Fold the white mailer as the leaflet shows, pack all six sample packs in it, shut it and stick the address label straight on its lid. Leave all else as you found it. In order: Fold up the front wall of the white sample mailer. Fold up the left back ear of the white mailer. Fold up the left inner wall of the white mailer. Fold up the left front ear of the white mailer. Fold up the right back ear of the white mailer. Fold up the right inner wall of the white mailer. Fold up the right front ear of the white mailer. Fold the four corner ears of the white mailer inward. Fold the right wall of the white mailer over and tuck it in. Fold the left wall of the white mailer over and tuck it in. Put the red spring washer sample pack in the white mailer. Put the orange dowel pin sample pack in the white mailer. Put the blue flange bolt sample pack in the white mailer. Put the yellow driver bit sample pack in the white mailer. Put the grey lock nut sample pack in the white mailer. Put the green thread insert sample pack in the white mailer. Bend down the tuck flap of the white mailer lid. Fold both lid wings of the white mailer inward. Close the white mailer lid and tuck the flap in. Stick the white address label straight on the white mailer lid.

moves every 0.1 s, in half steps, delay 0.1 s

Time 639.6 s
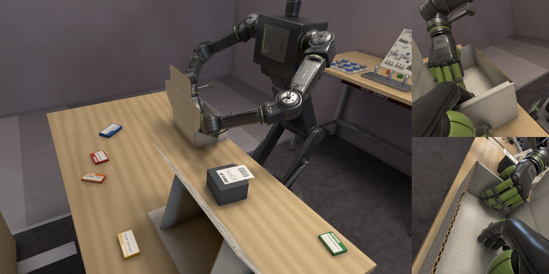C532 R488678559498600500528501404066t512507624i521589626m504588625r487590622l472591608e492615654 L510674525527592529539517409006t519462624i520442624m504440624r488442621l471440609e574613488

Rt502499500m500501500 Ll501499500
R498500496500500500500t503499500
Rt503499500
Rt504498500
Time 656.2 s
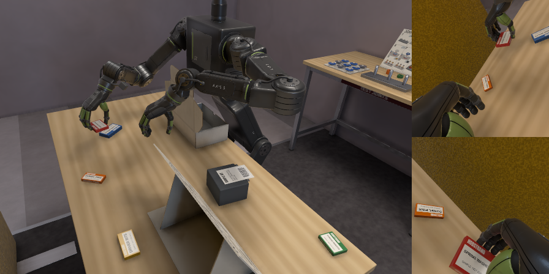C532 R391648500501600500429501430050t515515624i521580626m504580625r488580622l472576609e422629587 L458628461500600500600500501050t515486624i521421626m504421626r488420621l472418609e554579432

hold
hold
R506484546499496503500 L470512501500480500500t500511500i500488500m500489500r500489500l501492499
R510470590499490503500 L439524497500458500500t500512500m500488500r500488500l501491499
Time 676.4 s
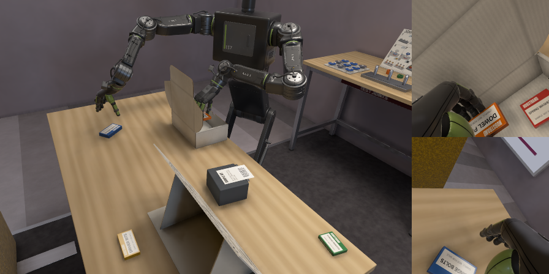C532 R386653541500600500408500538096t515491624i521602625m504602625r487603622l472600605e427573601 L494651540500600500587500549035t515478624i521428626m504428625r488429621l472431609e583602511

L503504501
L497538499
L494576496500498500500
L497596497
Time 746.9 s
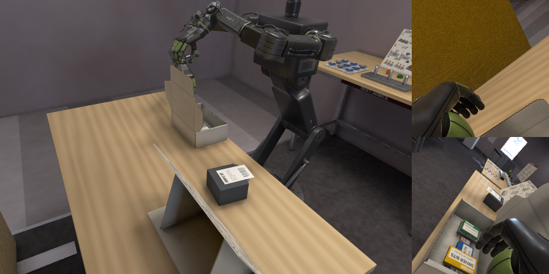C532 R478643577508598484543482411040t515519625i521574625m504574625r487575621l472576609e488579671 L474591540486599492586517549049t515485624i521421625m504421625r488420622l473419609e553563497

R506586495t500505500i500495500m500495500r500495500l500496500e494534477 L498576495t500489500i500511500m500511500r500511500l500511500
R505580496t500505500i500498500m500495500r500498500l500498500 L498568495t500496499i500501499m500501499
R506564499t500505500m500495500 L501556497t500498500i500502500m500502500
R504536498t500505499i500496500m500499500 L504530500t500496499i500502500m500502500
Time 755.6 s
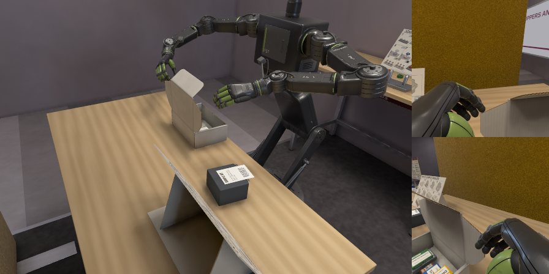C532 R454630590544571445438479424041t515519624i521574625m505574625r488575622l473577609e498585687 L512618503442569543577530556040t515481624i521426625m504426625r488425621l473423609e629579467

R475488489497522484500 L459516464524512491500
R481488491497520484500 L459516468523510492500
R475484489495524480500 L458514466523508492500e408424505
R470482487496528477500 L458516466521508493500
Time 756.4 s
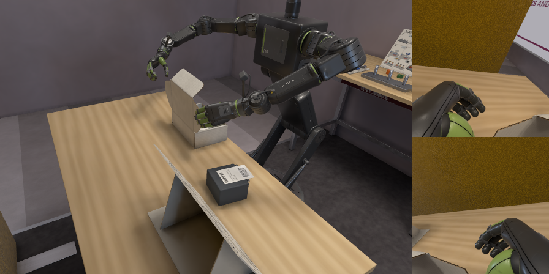C532 R442625584540557428414496450041t515519624i521574625m505574625r488575622l473577609e496584685 L498625489458558570587503549040t515481624i521426625m504426625r488425621l473423609e604559467

hold
hold
hold
R500500500 L499500503
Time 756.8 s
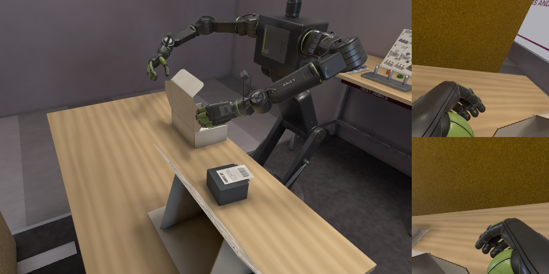C532 R443625584539557428414496450041t515519624i521574625m505574625r488575622l473577609e496584685 L498625489458558570587503549040t515481624i521426625m504426625r488425621l473423609e604559467

hold
hold
R503496501
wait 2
Re501512497
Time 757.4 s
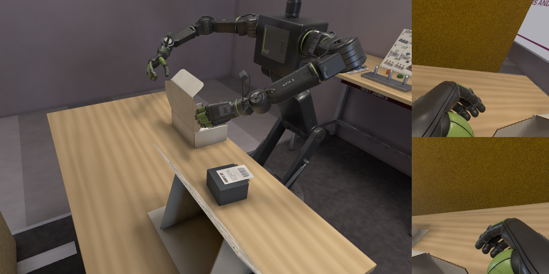C532 R442625584539557428414496449041t515519624i521574625m505574625r488575622l473577609e496584685 L498625489458558570587503549040t515481624i521426625m504426625r488425621l473423609e604560467

Re504524498
Re503528497
Re503526497
Re505526498
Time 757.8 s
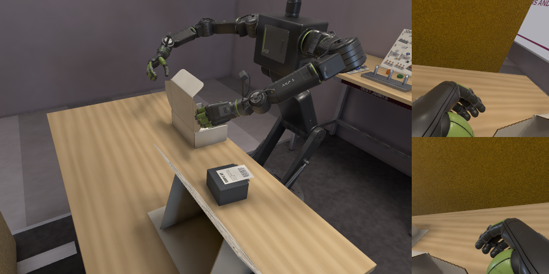C532 R442625584540557428414496450041t515519624i521574625m505574625r488575622l473577609e497589685 L498625489458558570587503549040t515481624i521426625m504426625r488425621l473423609e604560467

R503496501e505530496
Re504530494
Re503528492
hold
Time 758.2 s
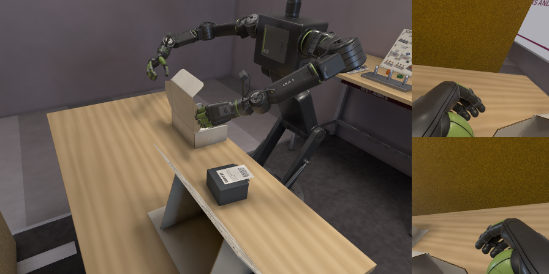C532 R443625584540557428414496450041t515519624i521574625m505574625r488575622l473577609e499595685 L498625489458558570587503549040t515481624i521426625m504426625r488425621l473423609e604560467

hold
hold
R505502498501500502500t500502500m499499500r500499500l500499500 L502502504i500501500m500501500r500501500l500502500
R525526478498500505500t500505500i500496500m499495500r500495500l500495500 L494516525498502505500t500491500i500505500m500505500r500505500l500505500
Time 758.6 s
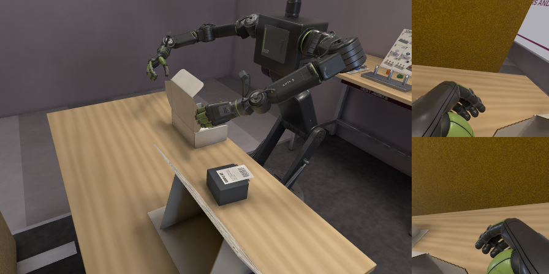C532 R443626584539557428414496450040t515519624i521574625m504574625r488575622l473576609e499595685 L497625489458558570587503549040t515481624i521426625m504426625r488425621l473423609e604560467

R545550460493502510500 L484532547497502508500l500505500
R545550460493502510500t499505500i500496500m500495500r500495500l500495500 L482540552496500506500t500496500i500505500m500505500r500505500l500505500
R530532473496502506500t499504500i500496500m500495500r500495500l500495500 L484536547496500506500t500497500i500505500m500505500r500505500l500505500
R515514489t500504500i500496500 L490526535496502506500t501493498i500505499m500502499
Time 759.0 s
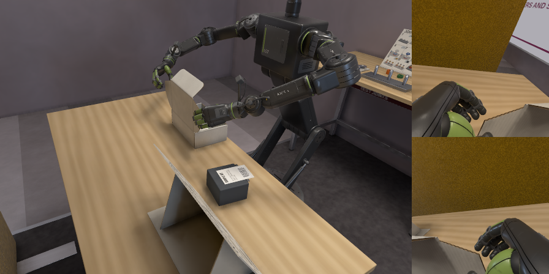C532 R450635576535557426414489451028t515525624i521569625m504568625r488568622l473570609e500601684 L493633500456557569587509548026t515474624i521432625m504432625r488432621l472430609e604576466

R507504497t501500500i500501500m501500500 L494518525t500498500i500502500m500502500
Rt501508498i500497499m500498499 L496506515499500503500t501492498i500505499m500503499
Rt500502500i500498500m500499500 Lt500502501i501500500m500501500
Rt500507499i500496500m500498500 L503498501t500494499i500504499m500502500
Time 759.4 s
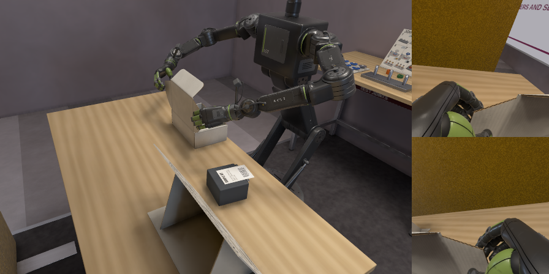C532 R451636576535557426414489451020t516531624i521566625m504565625r488566622l473568609e501601684 L492635503455557569587511547016t516467623i521437625m504435625r488434621l472432609e604582467

Rt501513496i499493498m500496499 Lt499504502i500498501m500499501
Rt499498500i500500501m500501500 Lt500504501
Rt499493502i500502501m500501501 Lt500505501
Rm500502501 Li500499500
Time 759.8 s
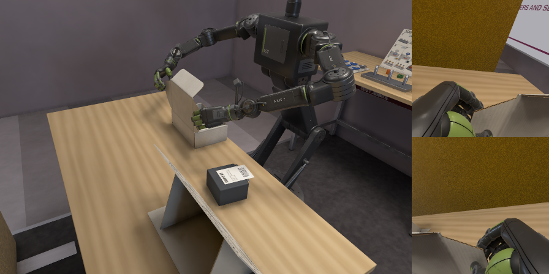C532 R451636576535557426414489451018t515532623i521564625m504565625r488566622l473568609e501601684 L492635503455557569587511547021t515471624i521435626m504435625r488434621l472432609e604583467

Rt500496501 L503498503
R503498501
hold
hold
Rt500505500i500495500m500495500r500495500l500495500 Lt500495500i500505500m500505500r500505500l500505500
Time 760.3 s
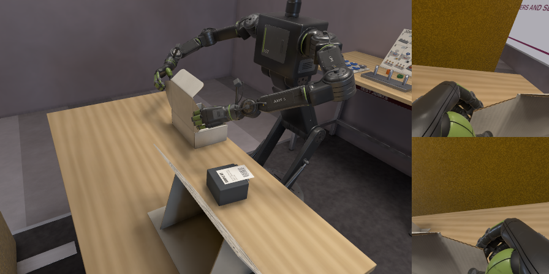C532 R451636576535557426414489451022t515528624i521565625m504565625r488566622l473568609e501601684 L492635503455557569587511547022t515472624i521435625m504434625r488434621l472432609e604583467

hold
Rt500505500i500495500m500495500r500495500l500495500 Lt500495500i500506500m500506500r500505500l500505500
Rt500505500i500494500m500495500r500495500l500495500 Lt500495500i500506500m500506500r500505500l500505500
Rt500504500i500495500m500495500r500495500l500495500 Lt500496500i500506500m500506500r500505500l500505500
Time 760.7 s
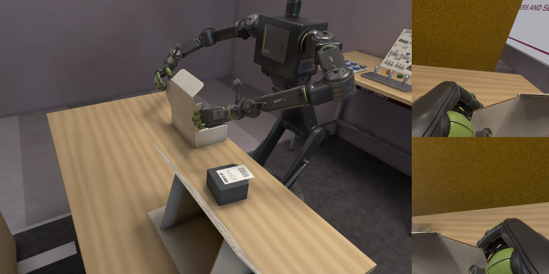C532 R451636576535557426414489451010t515534624i521559626m504559626r488560622l473561609e501601684 L492635503455557569587511547010t515466624i521441626m504441626r488440622l472438609e604583467

Rt500505500i500494500m500495500r500495500l500495500 Lt500495500i500501500m500506500r500505500l500505500
Rt500505500i500494500m500494500r500495500l500495500 Lt500495500m500506500r500505500l500505500
Rt500505500i500495500m500495500r500495500l500495500 Lt500495500r500505500l500505500
R503498501501502502500t500506498i500495498m500498499r500493500l500493500 L502498504500498500500m500501499r500504500
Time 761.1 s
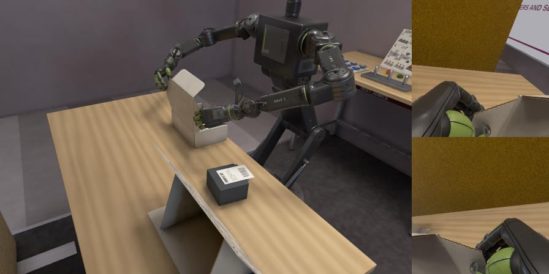C532 R451636576535557426413489451000t515538625i521554627m504553626r488553622l473555609e501601684 L492635503455557569587511547001t515461625i521443626m504447626r488447622l472445609e604583467

R505500502498510501500t502521491i499487494m500496497 L504500505500492500500t501486494i500509497m500505497r500505500l500505500
R508500503497520499500t504534481i498481490m501492495 L507500506501482502500t503472486i499517493m501509495
R511498504497524499500t505537478i497478489m501491495r501494497 L509500505503478501500t505463478i499521490m501513493r501506497
R517498499497518497500t505536479i497477489m501490495r501492496l500499500e500480509 L509500505503480501500r501508496
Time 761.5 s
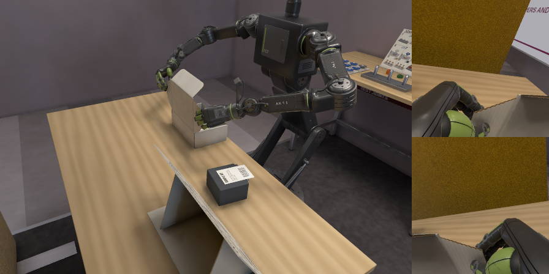C532 R451636576525557422408488462000t516541624i522553626m504552625r487551623l473550609e500595687 L493635504448556564582511556000t516458624i520445625m504447626r487449622l472450609e611596469

R516496497497512497500e516528506 L505500502500482500500t505465480
R509496500497514499500i497476488e524548504 L505500502500484500500r501506497
R504498500499516498500r502493497 L507502506503486501500r502506497
R504496500497516499500 L506502504503486501500
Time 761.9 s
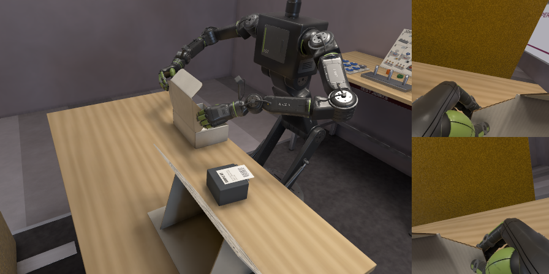C532 R453636576517555418405489472000t516541624i521553626m504552625r486549622l473549609e505602688 L493635504440556558574511566000t515458623i518445625m504448625r487450622l472450609e614605472

R509496500497520499500 L507502506503480501500
R512496501497528497500 L509504511504472500500
R512496503495536498500 L512504512504466500500e502556532
R513496505495540498500 L512504512505462502500e494556536
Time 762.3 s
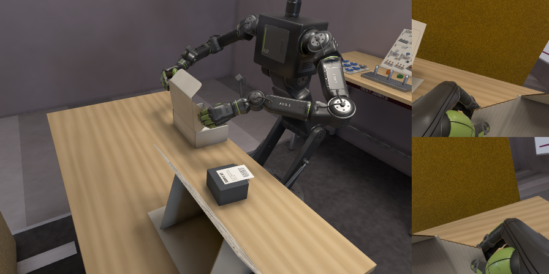C532 R454636577502553416401489491000t516541624i521553626m504552625r487550622l473549609e514617687 L494635505430554546560511579000t516458624i518446625m504448625r487450622l472450609e616615477

R513498505495540498500 L510506513505462502500
R512496503495538498500t504536480r502490495 L511506515505462502500
R514496502494538496500 L512506517504462500500t504465480i501519491
R517498503494538496500 L512508517504464500500
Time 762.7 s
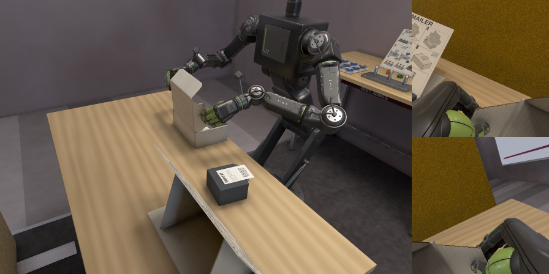C532 R456636577479551417402491519000t514540624i521552626m504552625r486552623l473549609e526635677 L496634507418551527536510593000t516458624i519446625m504447625r487448622l472450609e613627486

R519498502495534498500t506537479i498479489r504488494 L511508519504466500500
R518498501497532497500e541542446 L509506520504470500500t503465480i498517492r502509496e469538543
R517498499497530497500 L507506521504470500500e467534544
R517498494495530498500 L504506524504470500500e464534547
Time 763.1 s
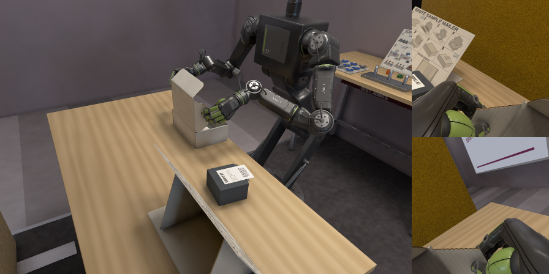C532 R459636577463550422408493539000t514539624i521551625m504552625r487553624l473549609e534643668 L498635509414550510517508598000t516459624i527448625m504447625r488447623l472450609e609634493

R519498494495526498500i498481490r502487493 L503504525504476500500t502464479i492513494r501509495
R516498493497520497500 L501504522503482501500
R511496495497512499500 L499504518503488501500i492515493
hold
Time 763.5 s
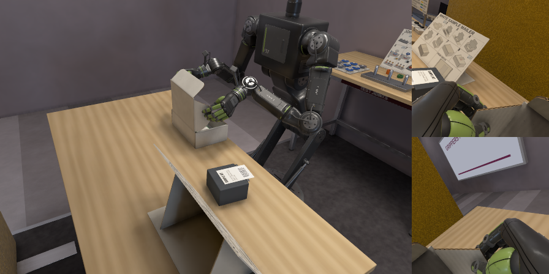C532 R462636576450549429416494554000t514540624i521551625m504552625r487553623l473549609e542649656 L499634512413549496499506600000t516459624i522447625m504447626r488447622l472450609e602640503

Lt504465480i497517491
L500506504
hold
hold
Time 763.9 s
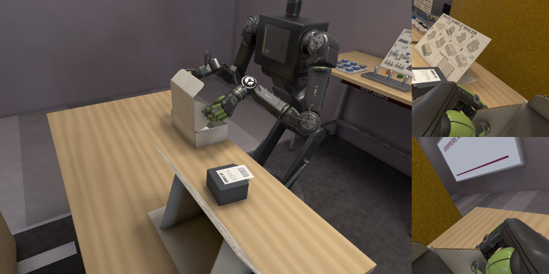C532 R462636576450549429416494554000t514540624i521551625m504552625r487553623l473549609e542649655 L499635512413549496498506600000t518459624i528448624m504448625r488448622l472450609e602640503

hold
R503494501 L498502505
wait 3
R509502500t503520492i499490496m500495498r501494497 L502508510t499481492i494510495m500506497r500504498
R513506500t500501500i500499500m500499500r500499500 L505512515t501500500i500501500m500501500r500501500
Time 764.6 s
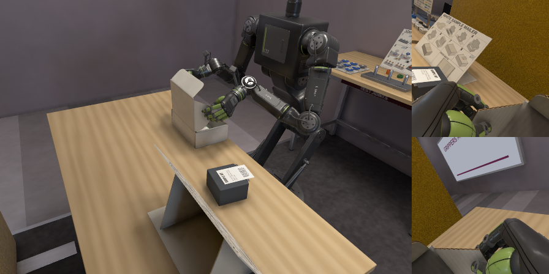C532 R462636576450549429416494554000t514540624i521551625m504552625r487553623l473549609e543649655 L499635512413549496498505600000t518459624i528448624m504448625r488448622l472450609e602640503

R519504498t500498500i500502500m500502500r500502500l500502500 L505512522t500502500i501498500m500498500r500498500l500498500
R520502491t500496500i500504500m500504500r500504500l500504500 L501510526t499504500i502496500m500496500r500496500l500495500
R520502486t500490500i500511499m500511499r500510499l500513500 L498504529t498510500i502490500m500492499r499485501l499487500
R523500483t501478500i501525499m500524499r500526498l499525500 L495500533t498522500i498478500m501479499r500477500l499477501
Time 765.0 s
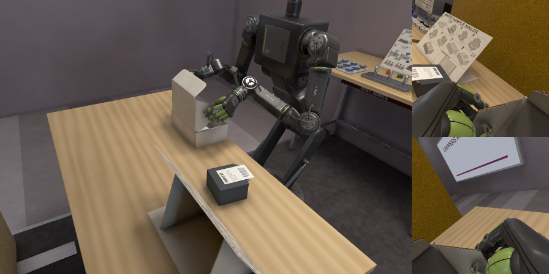C532 R466637575450549428416494555005t514536624i521556626m504557626r487557623l473552609e546650654 L500637516413549496498505600005t518463624i529443625m504444626r488444622l472446609e602642506

R525500482t501482500i500525498m501524499r500524497l499523500 L494500536t498518500i494476499m501479499
R525500482i499520497m501519498r501517497l500512500e510504482 L492498536t498512500i490480498m501481498l500488500
R520500482500502500500i499506499m500509498r502508497l500507500e508504483 L493498532i491490498m500488498l501493499
R518500481i499496501e505504482 L491498528i497503501
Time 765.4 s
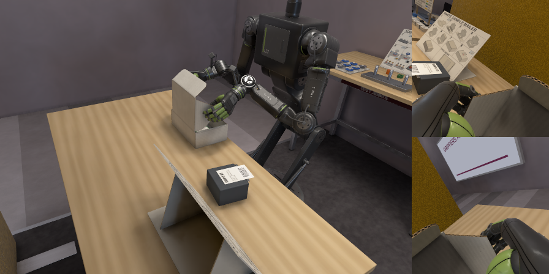C532 R470637571450549429417495555052t515517624i521584623m505584624r488585620l472576610e548651651 L499637522413549496498505600050t516482624i522416624m505418624r488421622l471425610e599643510

R514500483i500492502m500499499r501502499e499502489 L491498524i501508502m499501501
R513500485i500490501m500495500r499496501e491498495 L494498520i501509502m499507502r500503500l501499500
R510500489i500490501m500493502r499493503e486496502 L496500515i501509501m500508502
R507500492i500491500m500493502r499492503e485498505 L497500512i500509500
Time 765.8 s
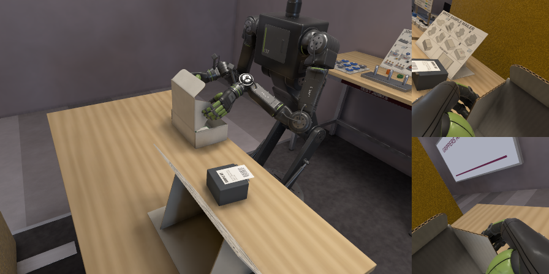C532 R473637568449549429417494556050t515517624i521580625m504583623r488585619l472579610e547651649 L497637526413549496498505600050t515484624i521418626m504419625r488423622l472421609e597644513

R506500495i500492500e491500504 L499500512i500509499
R507500497r500497500 Lm500501500r500499500
R505500498 L501498506i500508499
Rr500499500
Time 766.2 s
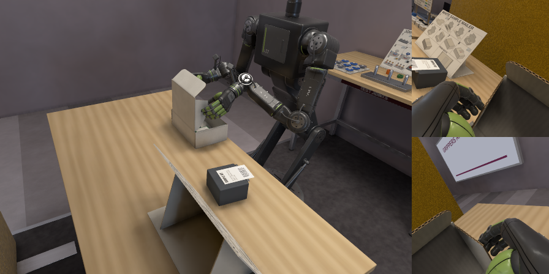C532 R474637567449549429417494556045t515517624i521575626m504577625r488578622l472579610e546651649 L497637527413549496498505600046t515484624i521422626m504423626r488423622l473421609e596644514

Ri500497499
hold
Ri500498499
Rt500499500i500499500m500501500r500501500l500501500 Lt500501500i500504499m500499500r500499500l500499500
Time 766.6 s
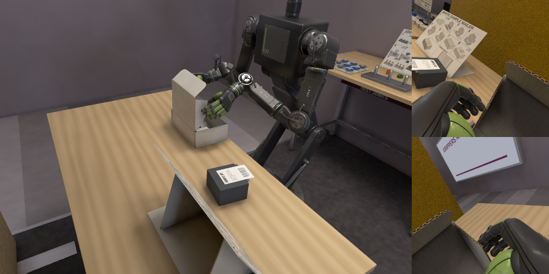C532 R474637567449549429417494555044t515517624i521575625m504577625r488577622l472579610e546651649 L497637527413549496498505600045t515483624i521424625m504423626r488422622l473421609e596644514

R499492507506490493500t500497500i500502500m500503500r500504500l500504500 L506488495502508490500t500503500i500501500m500497500r500497500l500496500e497490479
R495482518516478482500i500503500 L517474484506520475500i500499500e496478458
R489478525522466481500i500502500 L521472473505532472500e511470438
R486482526518456487500i500501500 L520482471501542478500i500499500e536464424
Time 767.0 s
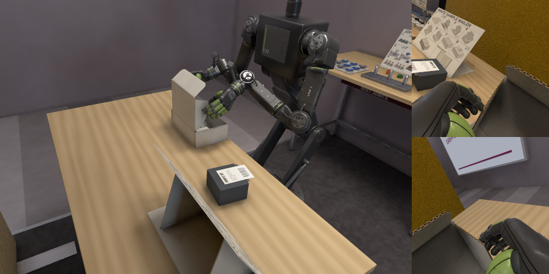C532 R473635569462558428411498546050t515514624i521580625m504580625r488581622l472583610e537648654 L499635525419559506508502600049t515486624i521423625m504420626r488420622l473417609e597640506

R484490527515454493500t500499500 L517490470498546486500i500499500e551456419
R484492527514452498500 L516490468498548490500i500499500
R479496527513450499500 L513492466496548491500i500499500
R474496525511452499500 L509496463496548491500
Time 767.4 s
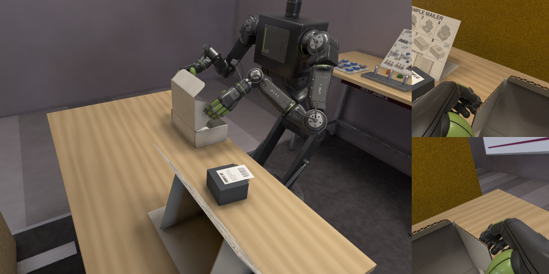C532 R470634575490567427401499512052t515513624i521581625m504580625r488581622l472583610e524636673 L503633519433567530542501591051t515486624i521421625m504420626r488419622l473417609e608630489

R469498523512452501500 L505496458494548492500i500499500
R463498519512452501500 L502496455494548492500
R460498518510452502500 L496494453494546492500
R458498519510452502500e455442512 L494496454493546494500
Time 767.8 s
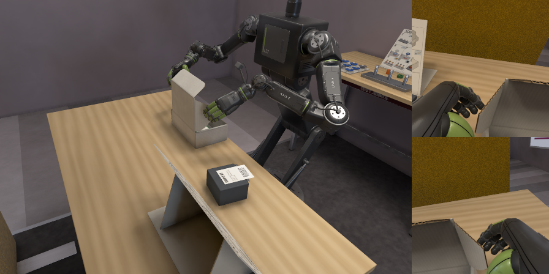C532 R463634580516573433403499476052t515513624i521580625m504580625r488581622l472583610e513619684 L504633511452573548571501570051t515486624i521420625m504420626r488419622l473417609e615615477

R457498513508454503500e458466486 L490496458494548496500
R460496503506452504500e457484463 L482496464497548497500
R466498489503452503500 L473496475499548498500
R470498478503452501500 L465498485499548498500
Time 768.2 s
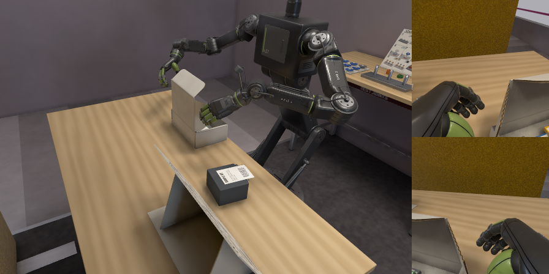C532 R455634582536576447418500443052t515513624i521580625m504580625r488581622l472583610e504614678 L501633504473577558591501541052t515486624i521420625m504420626r488419622l473417609e611606472

R483498464501454502500 L460496505498546501500
R500498452501456502500 L460496527499542503500
R522498446501462502500 L464496547500536500500
R537496446501470502500 L473498561500530500500
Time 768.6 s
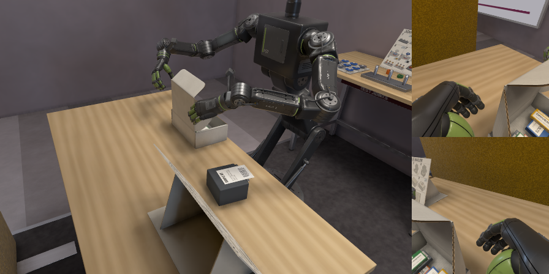C532 R453634574552576462442500419052t515513624i521580625m504580625r488581622l472583610e495614661 L493633506494577564600500509052t515486624i521420625m504420626r488419622l473417609e594607476

R546498452498478505500 L485498564496522506500
R550500464494482511500 L496500559491516513500e484506509
R551504486488488523500 L513506549484510523500e517510499
R548508509480496533500 L533510533480504533500
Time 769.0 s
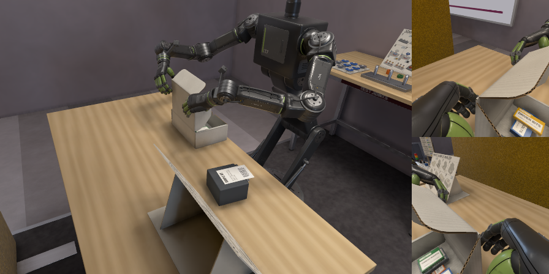C532 R463634565553579469456494410053t514512624i521580625m504580625r488581622l472583610e496617658 L490633519499580561600507493052t515487624i521420625m504420626r488419622l473417609e591609478

R548512522474500540500t501502500 L546516528476500539500
R547516525473500543500 L546520528475500542500
R546522523473500543500t502502500 L543526527475500542500
R540526521475500542500t502502500 L539530524477500541500
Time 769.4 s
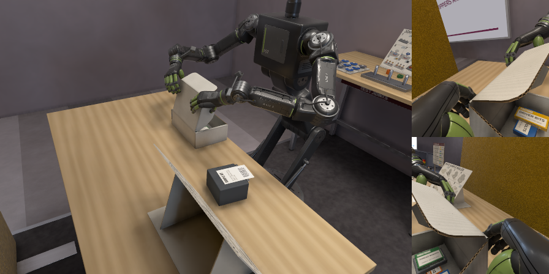C532 R471638569528585455463466413053t514512624i521580625m504580625r488581622l472583610e509624673 L498637524475585546593534488053t514487624i521419625m504420626r488419622l473417609e607614477

R538530520474500540500 L539534522477502541500t501499500
R535534519474500540500t502502500 L536538521475502542500i500502500
R532538518474500540500 L533540520475500542500
R529540515474500540500t502503501 L530542517477500541500i501503500
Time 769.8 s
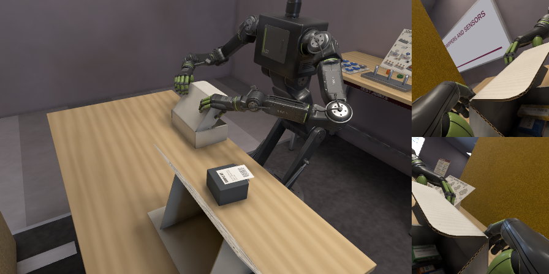C532 R478645572502579439478441422052t515513624i521580625m504580625r488581622l472583610e525631682 L504644528448580532578559479053t514487624i521418625m504420626r488419622l473417609e621621481

R518530511483502530500 L521534512483500530500t502499500
R507514506493502514500 L510516507i501504500
R502502499 L503504503499500503500
Lt502498500
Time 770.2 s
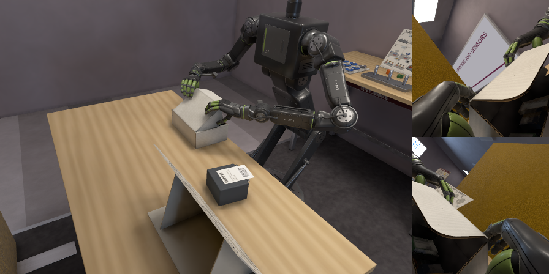C532 R481650574488572431489430429051t516514625i521580625m504580625r488581622l472583610e535636681 L507648529435572524567570473053t515487624i521418626m504420626r488419622l473417609e625624484

Rt501502499 Li500504499
hold
Lt502499500i500503500m500498500r500498500l500499500
Rt500502500 L509488491500492491500t502512500i500490500m500487499r500487500l500489498
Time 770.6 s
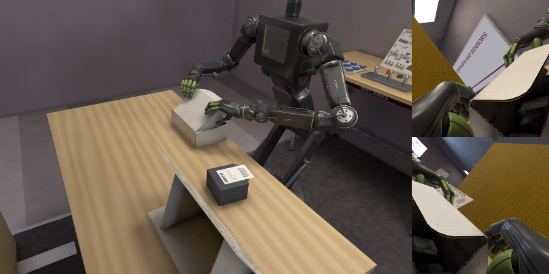C532 R481650574488572432489431429052t516513624i521580625m504580625r488581622l472583610e534636681 L507649529435572524567570473053t515487624i521419625m504419626r488419622l473417609e625624484

L519466474503480477500t502514500i500488500m500488500e528530533
Rt500501500 L524446476503472468500t502514500i500489500m500491500
L519436498501468464500t499504500i500496500l500498499
L506436523501464464500t498499500
